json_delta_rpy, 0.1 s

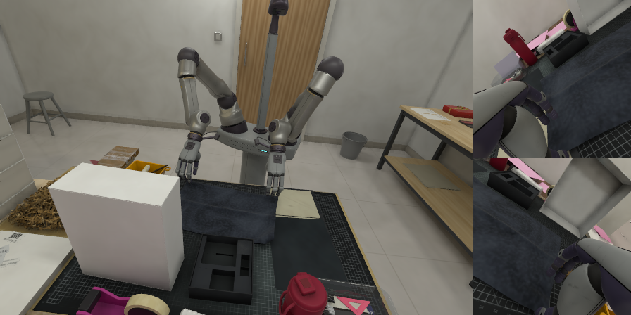R 562 -111 52, 8 2 -100, 99 11 8, 51, tips 16 18 137, 26 85 138, 5 85 138, -15 85 134. L 487 218 56, 6 2 -100, -94 -35 -6, 50, tips 16 -18 137, 26 -85 138, 6 -85 138, -15 -85 134. Camera 1281 368 654, -81 -31 -50, -40 91 7

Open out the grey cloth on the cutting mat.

{"right": {"position": {"x": -1.2, "y": -2.2, "z": 5.6}, "grip": 0.47}, "left": {"position": {"x": -2.2, "y": 0.7, "z": 5.8}, "grip": 0.47}}
